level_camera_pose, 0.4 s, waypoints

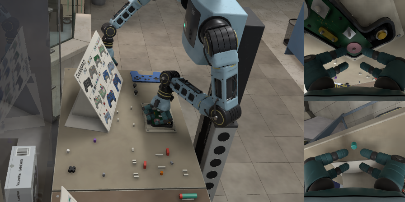R -126 1053 1687, -5 97 -24, 98 0 -21, 22, tips 19 -19 109, 19 19 109, -19 19 109, -19 -19 109. L 139 1045 1288, -18 96 -22, 79 1 -62, 28, tips 19 22 110, 19 -22 110, -19 -21 109, -19 21 109. Base. Camera 1069, 7 58 81, 99 -12 0
R468763672495597476598500479022t500500500i500500500m500500500r500500500 L535761572482596478579501438028t500500500i500500500m500500500r500500500 B500500500

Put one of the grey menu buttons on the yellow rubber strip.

Rr500501501 L535759572m500499500r500501501
